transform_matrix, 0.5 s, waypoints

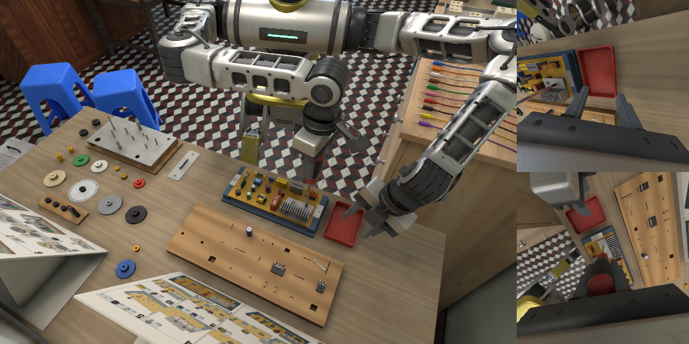R 404 124 173, 0 0 -100, 92 -40 0, 29. L 442 246 51, -7 -33 -94, 52 79 -32, 50. Base. Camera 838 124 673, -61 -17 -77, -24 97 -2
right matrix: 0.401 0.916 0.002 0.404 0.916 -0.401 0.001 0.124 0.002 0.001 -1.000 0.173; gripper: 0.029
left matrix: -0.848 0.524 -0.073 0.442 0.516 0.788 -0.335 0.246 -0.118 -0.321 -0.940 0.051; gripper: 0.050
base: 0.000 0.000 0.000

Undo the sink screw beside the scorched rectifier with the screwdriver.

right matrix: -0.636 0.772 0.001 0.404 0.772 0.636 0.005 0.124 0.003 0.004 -1.000 0.170; gripper: 0.000
left matrix: -0.848 0.524 -0.073 0.442 0.516 0.788 -0.335 0.246 -0.118 -0.322 -0.940 0.051
